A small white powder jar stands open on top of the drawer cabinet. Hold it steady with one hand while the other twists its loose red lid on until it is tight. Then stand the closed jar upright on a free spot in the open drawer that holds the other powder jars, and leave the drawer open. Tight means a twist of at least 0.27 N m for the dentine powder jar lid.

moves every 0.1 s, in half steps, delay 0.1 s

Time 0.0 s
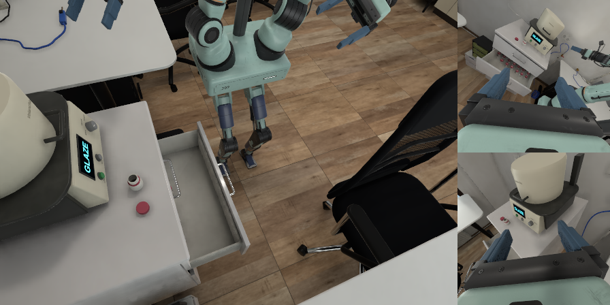C558 R417593403474545415405502530094e503546467 L570585398416537461448460575094e600550492

hold
R506506487 L489510491498498500500
R515518466502498500500 L471526480494496501500
R528532440506494499500 L447546465490494501500
R537542418508492499500 L431562453486494500495
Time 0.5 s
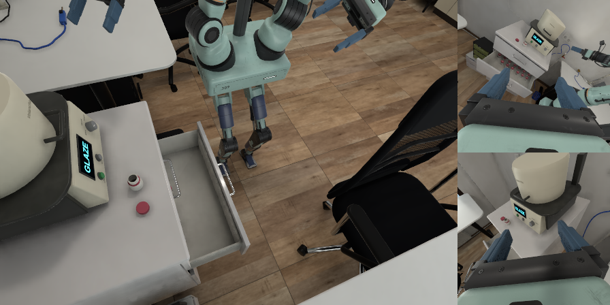C558 R419596398475547415404502529094e503545466 L566589395416535458446462576094e600550491

R544548407508492499500 L420572446484492500500
R547550403508492499500 L415574443484492500500
R549550400508492499500e472494476 L414576443482490502500
R549552400510492499500 L413576441482490500500
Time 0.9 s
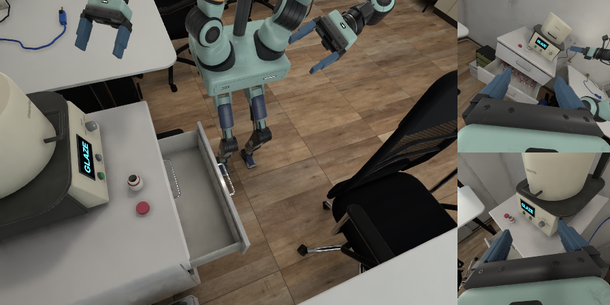C558 R427604381480551416403501524094e499545464 L551602385418530451443470577089e599550481

R547552399510492499500 L413578441482490500500
R547552399508490499500 L415576441484490500495
R547552401508490499500 L415576443482490502500
R547552401508492499500 L414576443482490502500
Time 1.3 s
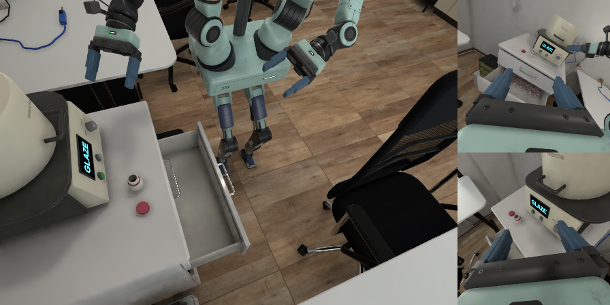C558 R436614362485556419402500518094e490544457 L536616375421524444439477576084e595553464

R547552401508492499500 L415576443482488500500
R545556401508492501500 L415576441482488500500
R539562404508490501500 L415574441482490500500e432552390
R534568407508490499500 L415574441482490502495
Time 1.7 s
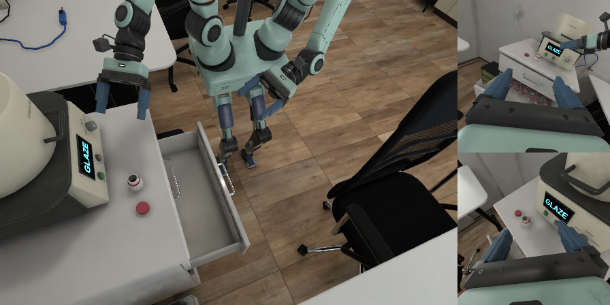C558 R444624345489560421401500513094e478545446 L520629365424517437435485574084e586561444

R525572414508492499500 L417572443482490502500
R516572425506494499500 L420568444482490502500
R508566438506494499500 L421564442482490500496
R502552457 L419560438482490500500
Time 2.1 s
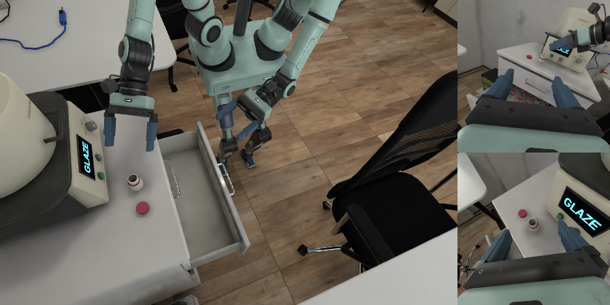C558 R448636331493564424400500509094e465551432 L506642355428510432431492572075e573573428

R500536472 L416556433482490500500
R500522484 L416548429484492502500
R499512492 L424538430486492502500
L439524440490494501500
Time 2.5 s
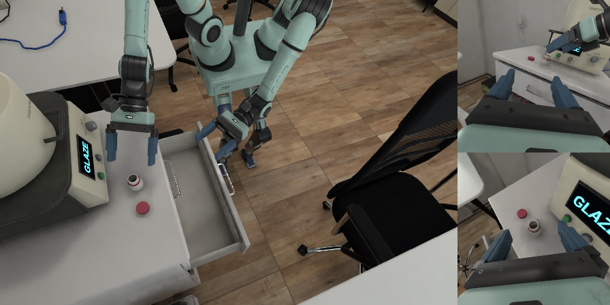C558 R448642327494565424400500508094e460554427 L491651343431503428428498569075e560588418

L460512457492496501500
L481504476e475522495
R500500500
hold
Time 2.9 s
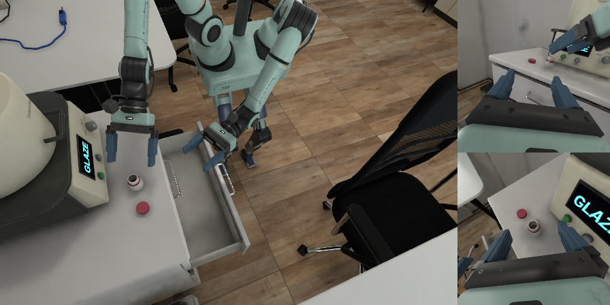C558 R448642327494565424400500508094e460555427 L486653338432500427427500568075e554594417

L500498498
hold
R499504494502500500484
R500512484
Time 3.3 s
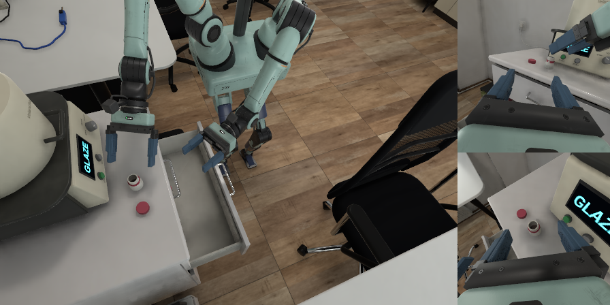C558 R448642326494565424400500508082e460555427 L486653337432500426426500568075e554594417

R498522472500498500479
R501526466
R499528464500500500488
R500524468
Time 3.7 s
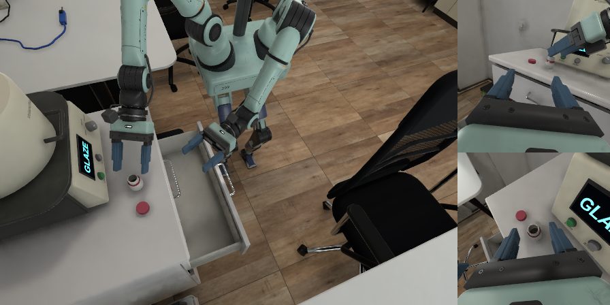C558 R447646321495565424400500507049e457559422 L486653337432500426426500568075e554594417

R500520474
hold
R499504494
hold
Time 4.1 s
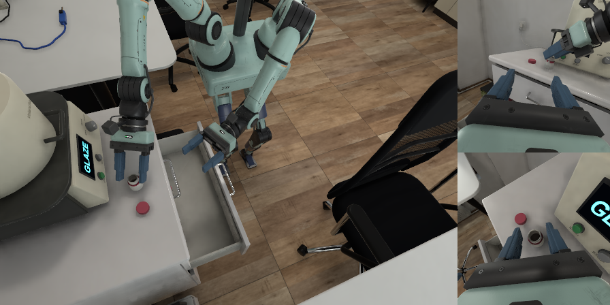C558 R447649318494565424400500507049e457561418 L486653337432500426426500568075e554594417

R500500500500500500460
R500500500500500500460
R500500500500500500471
hold
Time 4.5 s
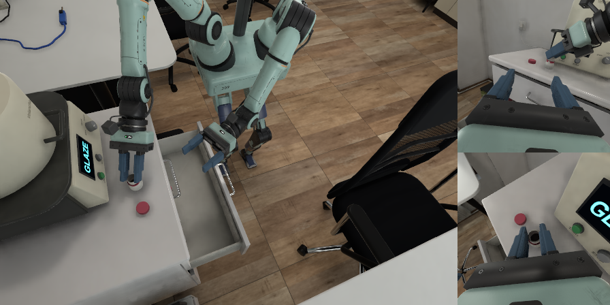C558 R447649318494565424400500507025e457561418 L486653337432500426426500568075e554594417

hold
hold
R504488501500494500500
R508478501500488500500
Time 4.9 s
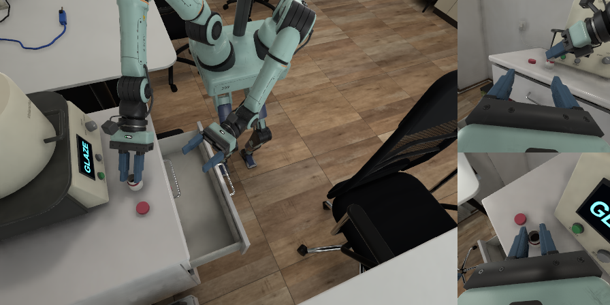C558 R448648318495565424400500506025e457561418 L486653337432500426426500568075e554594417

R508468503500484500500
R517474504500482500500
R523478507500480500500
R531484508500478500500
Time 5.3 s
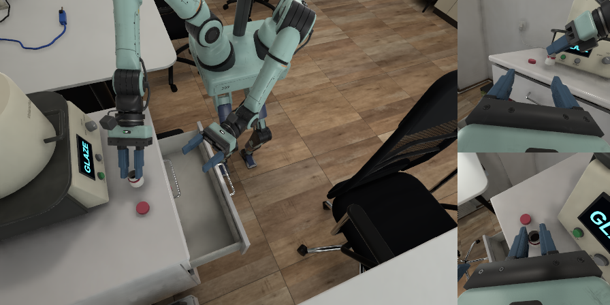C558 R450644318503565424400500496025e451561423 L486653337432500426426500568075e554594417

R536484509500474500500
R550490513498468500500e423536531
R565496519498462498500e415550530
R576500526498458498500
